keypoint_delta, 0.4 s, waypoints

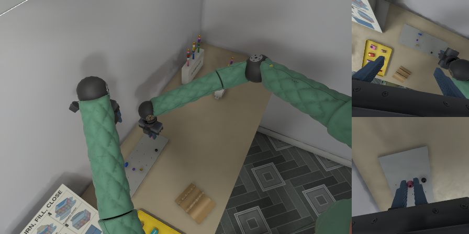R -143 1038 663, -1 100 0, 88 1 -47, 15. L -246 701 465, 0 100 0, 33 0 94, 110. Base. Camera 1123, -2 80 60, 100 2 0

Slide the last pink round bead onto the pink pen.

R625466602504499498496499502 L499500499500500501500501501 B500500500
